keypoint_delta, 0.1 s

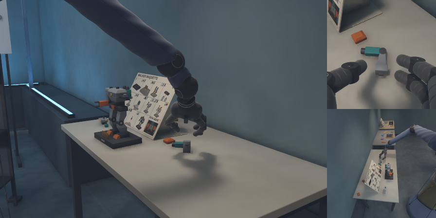R 89 333 1161, 6 72 69, 99 1 -10, 50, tips 0 -37 176, 15 35 178, -15 35 178. Base. Camera 437, 0 21 98, 100 0 0

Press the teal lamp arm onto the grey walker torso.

R496516474498472526507472525t500501500i500499500m500500500 B500500500
